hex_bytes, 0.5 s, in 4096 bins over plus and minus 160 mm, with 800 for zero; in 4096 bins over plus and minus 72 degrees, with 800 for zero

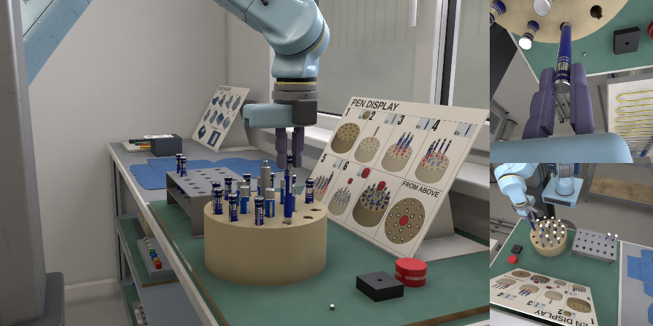R 75 140 709, 0 100 0, 93 0 37, 14. Camera 350, 0 20 98, 100 0 0

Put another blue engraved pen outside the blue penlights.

7FC7F98A1800800800E03
